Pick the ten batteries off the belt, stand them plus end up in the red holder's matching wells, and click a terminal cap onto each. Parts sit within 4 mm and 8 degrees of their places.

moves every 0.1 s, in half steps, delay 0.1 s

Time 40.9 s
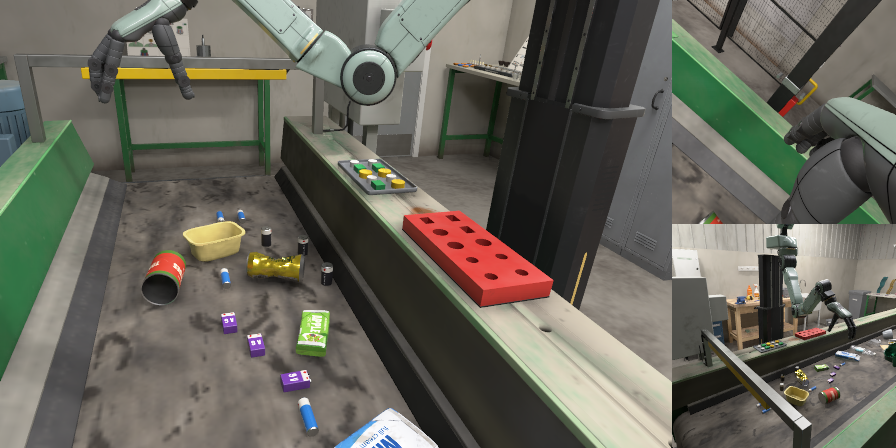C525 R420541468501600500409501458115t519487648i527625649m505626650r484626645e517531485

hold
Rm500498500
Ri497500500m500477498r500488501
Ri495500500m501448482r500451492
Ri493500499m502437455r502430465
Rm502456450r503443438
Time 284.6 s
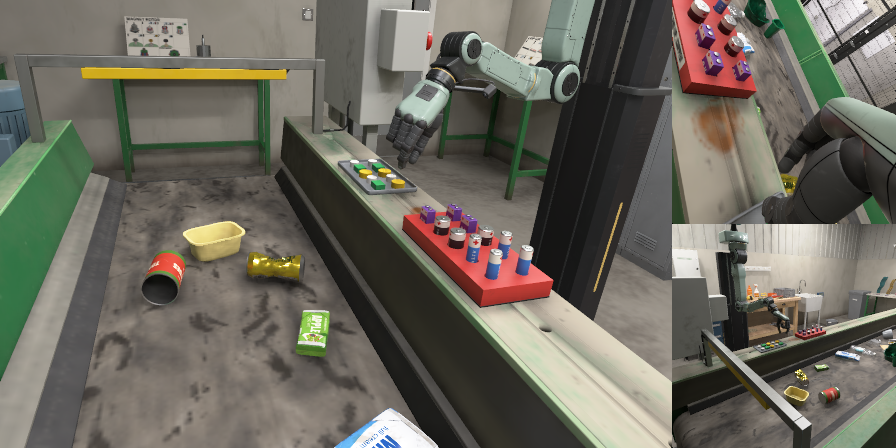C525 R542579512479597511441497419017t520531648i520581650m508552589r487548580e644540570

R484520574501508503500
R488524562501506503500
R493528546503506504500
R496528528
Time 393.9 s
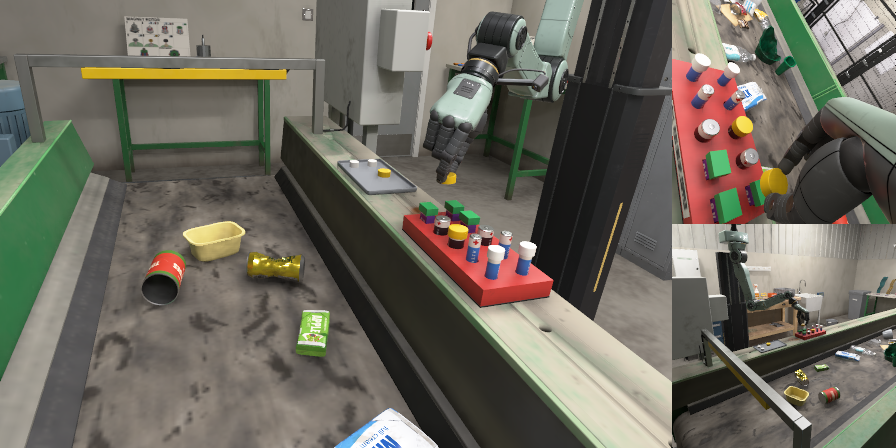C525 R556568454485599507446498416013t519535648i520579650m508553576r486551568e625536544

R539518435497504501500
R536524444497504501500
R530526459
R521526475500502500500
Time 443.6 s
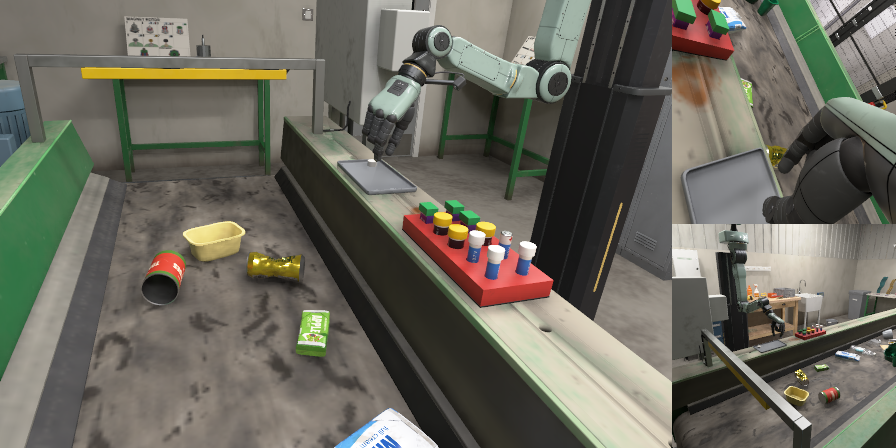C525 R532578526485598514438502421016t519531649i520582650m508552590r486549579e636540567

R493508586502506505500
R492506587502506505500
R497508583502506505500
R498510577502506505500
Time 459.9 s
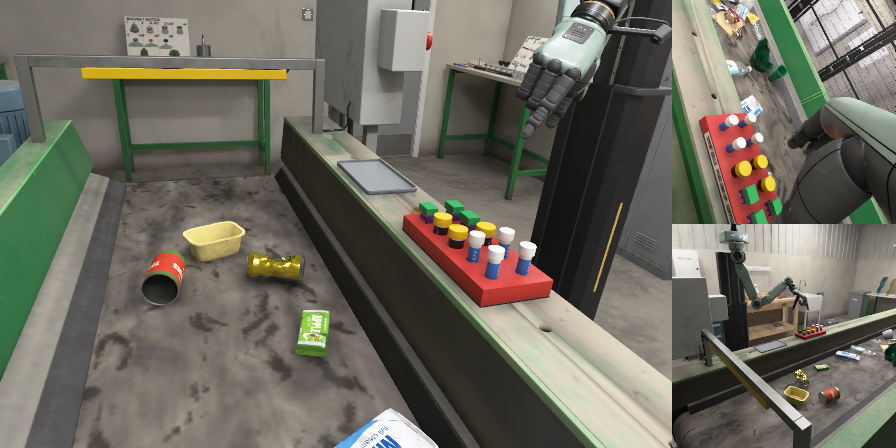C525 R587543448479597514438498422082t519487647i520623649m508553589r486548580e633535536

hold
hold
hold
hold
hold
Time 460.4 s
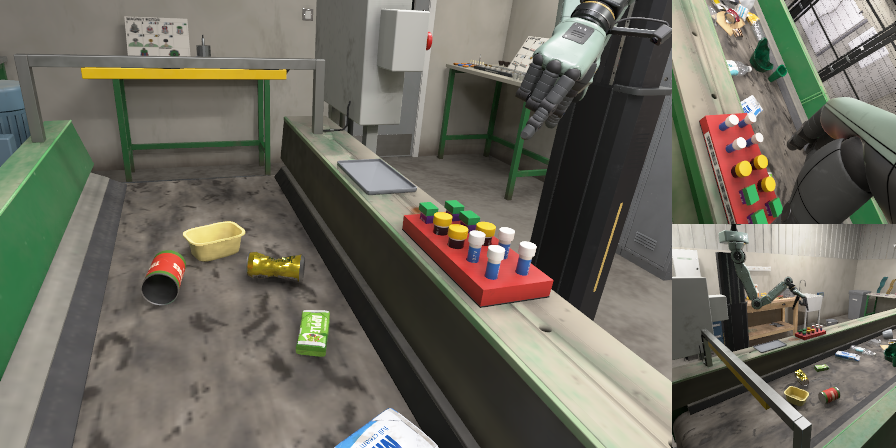C525 R587543448479597514438498422080t519487647i520620650m508553589r486548580e633535536

hold
hold
hold
hold
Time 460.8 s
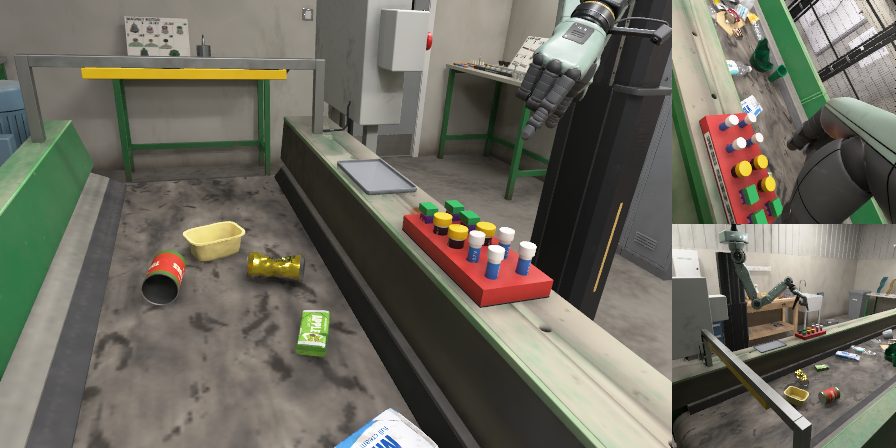C525 R587543448479597514438498422080t519487647i520620650m508553589r486548580e633535536

hold
hold
hold
hold
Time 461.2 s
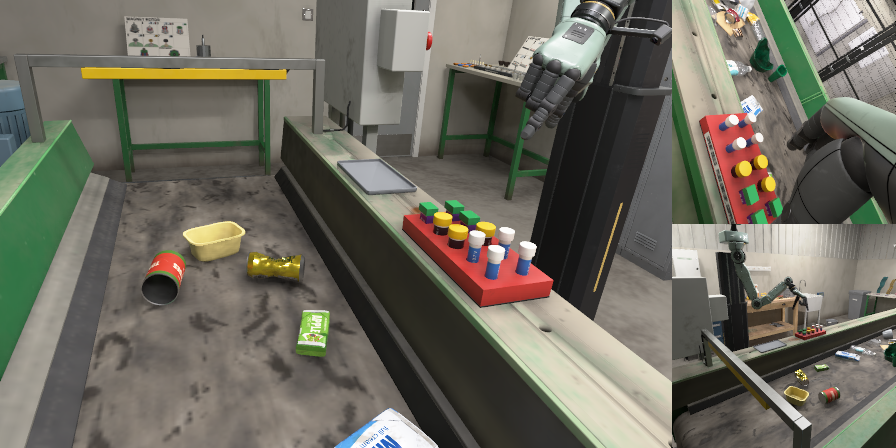C525 R587543448479597514438498422080t519487647i520620650m508553589r486548580e633535536

done
